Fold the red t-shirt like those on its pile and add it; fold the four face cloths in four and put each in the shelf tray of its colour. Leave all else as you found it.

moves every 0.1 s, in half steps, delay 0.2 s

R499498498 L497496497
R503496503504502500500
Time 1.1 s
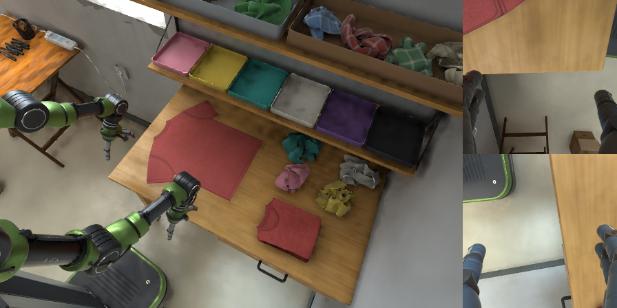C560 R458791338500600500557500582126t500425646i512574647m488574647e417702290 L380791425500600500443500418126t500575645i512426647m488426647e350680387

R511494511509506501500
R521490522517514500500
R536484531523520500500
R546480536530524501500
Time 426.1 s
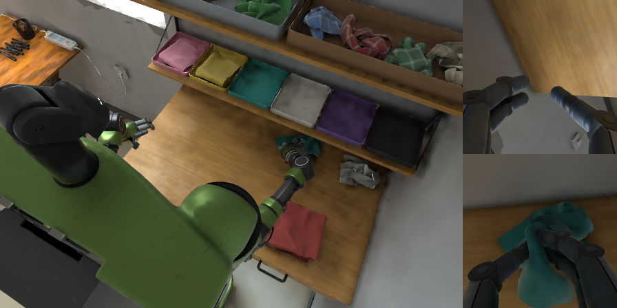C560 R577784424534562571590501456002t500488646i512507648m488507647e519737310 L417763430552564557434572479024t500521645i512480646m488480646e402741320

R425456473513482495500
R428452474513482495500
R428454474512480498500
R427452472512480498500
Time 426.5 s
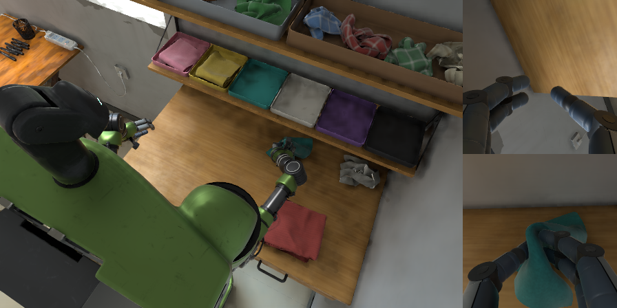C560 R564777420529555578594501465001t500488646i512507648m488506647e511741301 L417763430552564557434572479024t500521645i512480646m488480646e402741320

R428454474512480498500
R428454474512480498500
R429454478512482498500
R430452480513482499500
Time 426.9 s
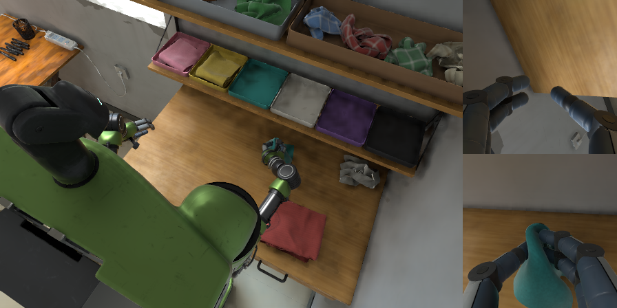C560 R552769415521549585597501475001t500488646i512507648m488506647e506742294 L417763430552564557434572479024t500521645i512480646m488480646e402741320

R429450482513480499500
R430446486512478498500
R432442490512478498500
R435440493513480499500
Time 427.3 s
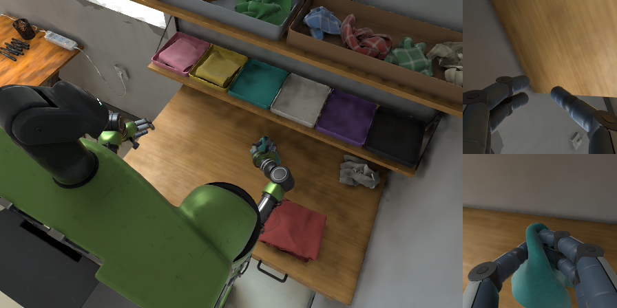C560 R539761412512543590599501486001t500489646i512507648m488506647e501743289 L417763430552564557434572479024t500521645i512480646m488480646e402741320

R437436497513480499500
R440434500511480502500
R443432503511480500500
R444430505511480502500
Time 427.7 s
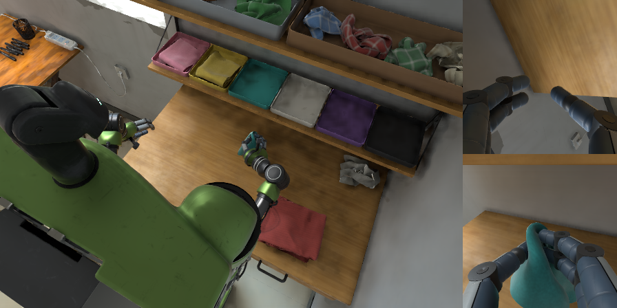C560 R528751411502536593600501498001t500489646i512507648m488505647e499743286 L417763430552564557434572479024t500521645i512480646m488480646e402741320

R446428506511480500500
R450426509511480502500
R453424512511480502500
R458422514511480502500
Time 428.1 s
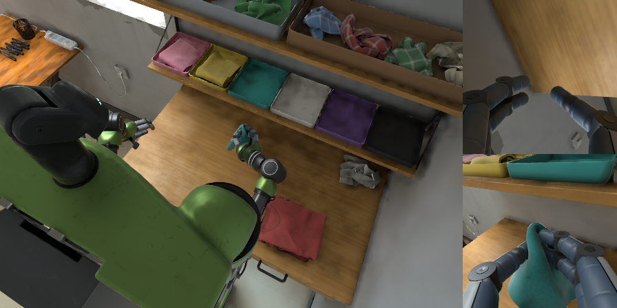C560 R518739412491531595600501509000t500489646i512507648m488505647e500743287 L417763430552564557434572479024t500521645i512480646m488480646e402741320

R462420517511480500500
R466420522509482501500
R468418523509484501500
R473418525508484503500
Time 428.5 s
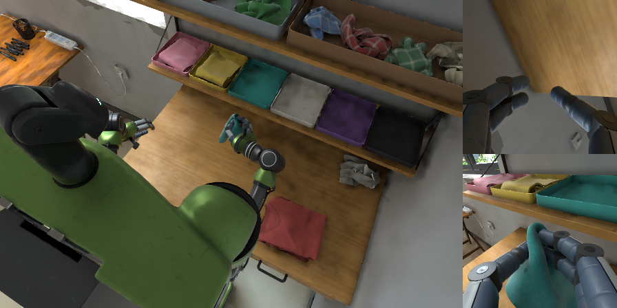C560 R510726414480525595598501521000t500489646i512507647m488505647e503743293 L417763430552564557434572479024t500521645i512480646m488480646e402741320

R477418524508484503500
R482422524508486503500
R485436523507488502500
R489452517
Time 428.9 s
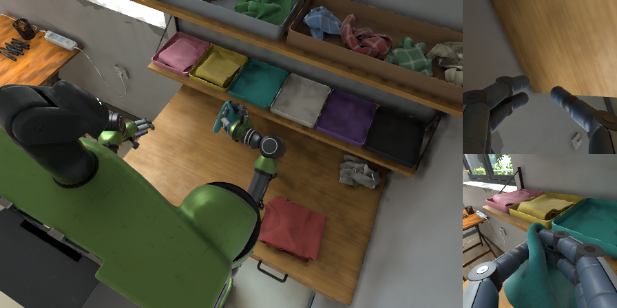C560 R505712419471520593595501530000t500489646i512507647m488505647e507741303 L417763430552564557434572479024t500521645i512480646m488480646e402741320

R495472508
hold
hold
hold
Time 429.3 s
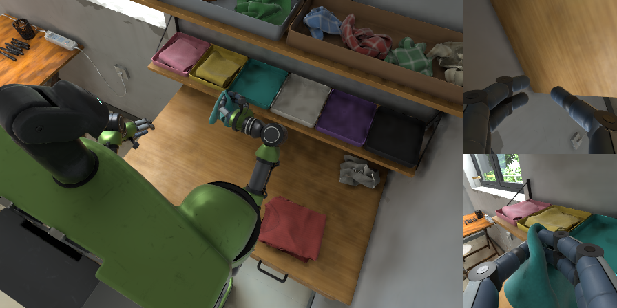C560 R503703423466517592594500535000t500489646i512506647m488505647e510739310 L417763430552564557434572479024t500521645i512480646m488480646e402741320

hold
R499500498500498500500
B499500500
B492500500
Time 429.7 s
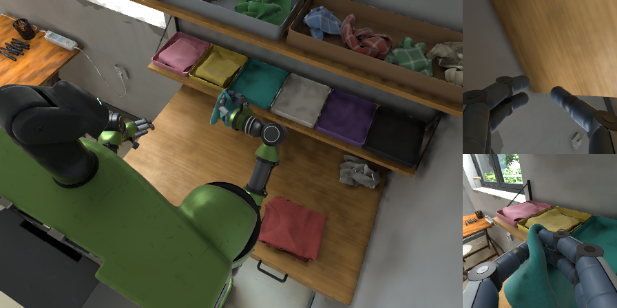C560 R503702423466517592594500535000t500489646i512506647m488505647e510739310 L417763430552564557434572479024t500521645i512480646m488480646e402741320

B478500500
B462500500
B450500500
B443500500
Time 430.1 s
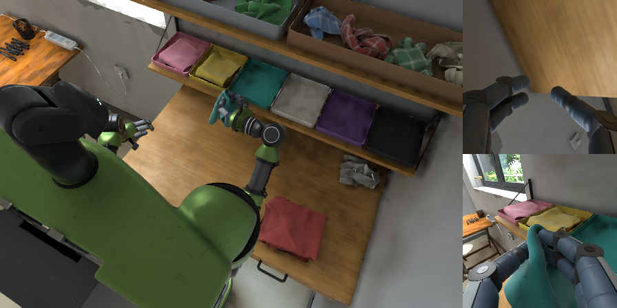C560 R502703421465518592593501536000t500489646i512506647m488505647e508739307 L416764428552565556434572478024t500521645i512480646m488480646e400741316

B440500500
B443500500
B452500500
B465500500
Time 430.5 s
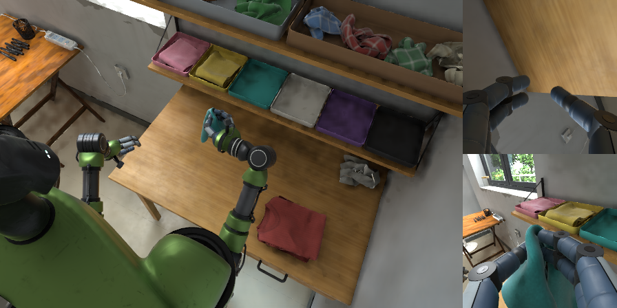C560 R490702398465517592593500536000t500489646i512506647m488505647e498739287 L404763406552564557434572479024t500521645i512480646m488480646e390741296

B481500500
hold
hold
hold
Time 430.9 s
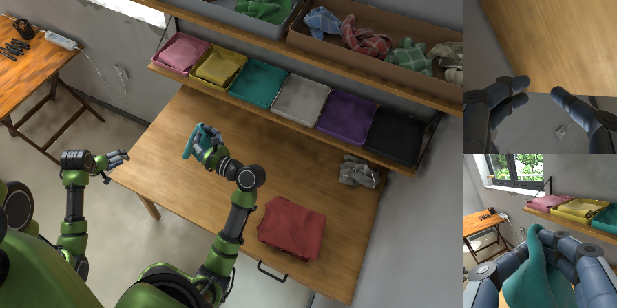C560 R483702384465517592593500536000t500489646i512506647m488505647e491739273 L397763392552564557434572479024t500521645i512480646m488480646e382741283

hold
hold
hold
hold
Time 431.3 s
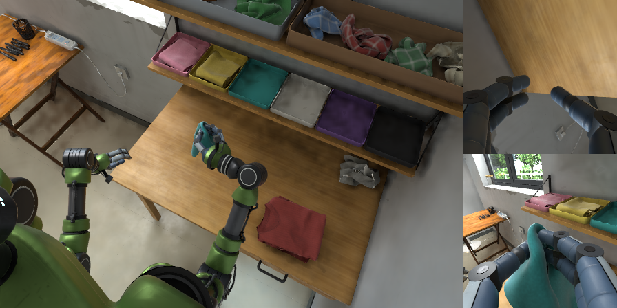C560 R484703387465517592593501536000t500489646i512506647m488505647e491739274 L398764394552564556434572478024t500521645i512480646m488480646e382741283

hold
hold
hold
hold
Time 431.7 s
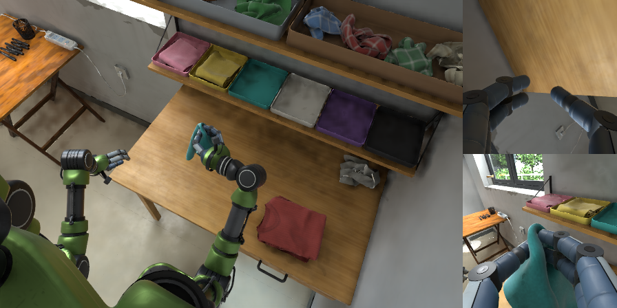C560 R484703385465517592593500536000t500489646i512506647m488505647e491739273 L398763393552564557434572479024t500521645i512480646m488480646e382741283

hold
hold
hold
hold
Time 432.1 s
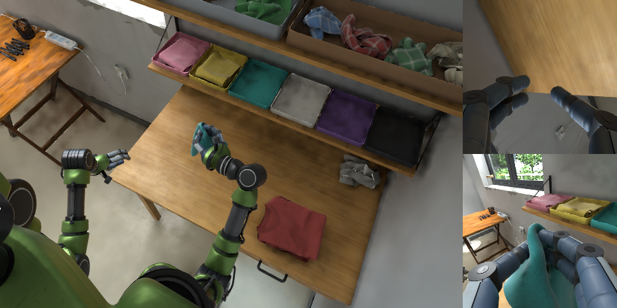C560 R484703386465517592593501536000t500489646i512506647m488505647e491739273 L398763393552564557434572479024t500521645i512480646m488480646e382741283

hold
hold
hold
hold
